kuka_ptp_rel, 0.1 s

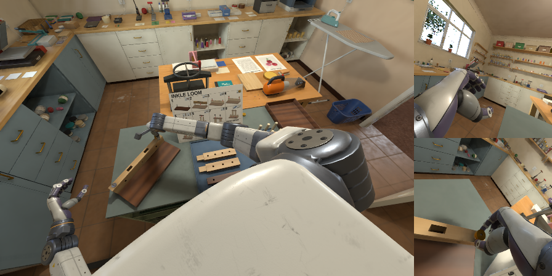R joints 41 18 -54 73 18 -59 43, 651 -96 955, 1 1 -100, 100 8 1, 12, tips 15 28 125, 15 64 125, 6 45 74, -10 41 66, -22 40 59. L joints -1 10 15 78 -56 36 116, 581 290 1007, 68 -67 -31, -70 -46 -55, 46, tips 15 -16 124, 20 -77 125, 4 -77 125, -13 -78 121, -28 -80 109. Torso joints 911. Base. Camera 107 -44 1611, 45 -34 -83, -61 -79 0

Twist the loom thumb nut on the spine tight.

R: GRIP(18.7)
R: SET_thumb({thumb_x -1.0, thumb_y -1.2, thumb_z 0.1})
L: GRIP(46.3)
